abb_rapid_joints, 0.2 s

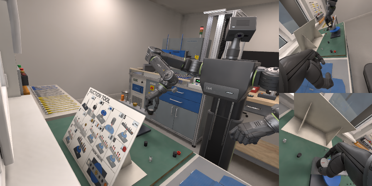R joints 110 45 -123 122 56 -77 111, 502 -196 979, 0 0 -100, 89 -45 0, 15, tips 12 20 104, 13 58 105, 5 38 53, -9 36 47, -18 35 43. L joints 67 71 -72 113 107 -57 -17, 440 210 982, -21 -15 -96, -57 82 0, 17, tips 14 -19 90, 14 -60 92, 5 -37 62, -8 -34 55, -18 -33 50. Torso joints 740. Base. Camera 1056 289 1273, -66 -70 -27, -74 67 8
T_ROB_R: MoveAbsJ [110.4,45.1,-122.7,121.5,55.7,-76.9,110.5], vmax, fine, tool0;
T_ROB_R: g_MoveTo 15.5;
T_ROB_R: Set_thumb [11.8,19.7,104.2];
T_ROB_R: Set_index [13.4,57.7,105.4];
T_ROB_R: Set_middle [5.4,37.9,52.7];
T_ROB_R: Set_ring [-8.9,36.0,46.6];
T_ROB_R: Set_little [-18.3,35.1,42.5];
T_ROB_L: MoveAbsJ [67.0,71.1,-72.3,112.8,106.6,-56.8,-17.0], vmax, fine, tool0;
T_ROB_L: g_MoveTo 16.8;
T_ROB_L: Set_thumb [14.1,-19.0,90.5];
T_ROB_L: Set_index [13.9,-60.1,91.6];
T_ROB_L: Set_middle [5.4,-36.6,61.9];
T_ROB_L: Set_ring [-8.4,-33.8,55.1];
T_ROB_L: Set_little [-17.6,-33.0,50.0];
Set_torso [739.8];
Set_base [0.0,0.0,0.0];

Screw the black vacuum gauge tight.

T_ROB_R: MoveAbsJ [113.8,39.9,-126.5,119.7,61.0,-80.1,121.4], vmax, fine, tool0;
T_ROB_R: g_MoveTo 0.2;
T_ROB_R: Set_thumb [21.8,40.7,97.2];
T_ROB_R: Set_index [15.4,36.7,98.4];
T_ROB_R: Set_middle [5.5,37.9,52.6];
T_ROB_R: Set_ring [-8.6,35.9,46.7];
T_ROB_R: Set_little [-17.9,35.0,42.5];
T_ROB_L: MoveAbsJ [67.2,71.1,-72.2,112.9,106.6,-56.9,-16.8], vmax, fine, tool0;
T_ROB_L: g_MoveTo 17.3;
T_ROB_L: Set_thumb [13.3,-18.5,90.5];
T_ROB_L: Set_middle [5.4,-36.7,61.5];
T_ROB_L: Set_ring [-8.4,-33.8,55.0];
T_ROB_L: Set_little [-17.8,-33.0,49.7];
Set_torso [738.6];
Set_base [0.0,-0.1,0.0];
